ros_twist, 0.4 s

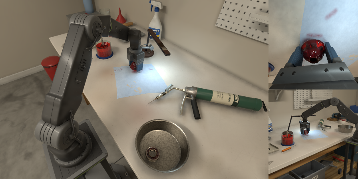R 471 249 31, -1 -1 -100, 0 -100 1, 66. Camera 75 -297 530, 39 57 -72, 81 -59 -2

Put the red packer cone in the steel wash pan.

twist: {linear: {x: -0.019, y: -0.039, z: 0.132}, angular: {x: 0.00, y: 0.00, z: 0.00}}
gripper: {position: 0.056}
